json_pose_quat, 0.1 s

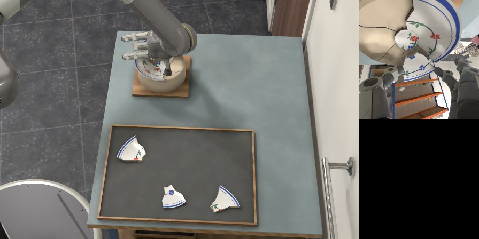R 652 57 907, 8 68 -72, -92 33 21, 78, tips 0 -51 176, 30 95 177, 0 49 178, -30 94 176. Base. Camera -72 -1169 2359, 34 50 -79, 83 -56 0
{"arm": {"position": [0.652, 0.057, 0.907], "rotation": [0.236, -0.502, 0.781, 0.286], "gripper": 0.078, "thumb": [0.000, -0.051, 0.176], "index": [0.030, 0.095, 0.177], "middle": [0.000, 0.049, 0.178], "ring": [-0.030, 0.094, 0.176]}, "base": [0.000, 0.000, 0.000]}

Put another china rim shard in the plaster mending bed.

{"arm": {"position": [0.652, 0.057, 0.902], "rotation": [0.238, -0.499, 0.782, 0.286], "gripper": 0.063, "thumb": [0.000, -0.041, 0.175], "middle": [0.000, 0.032, 0.175]}}
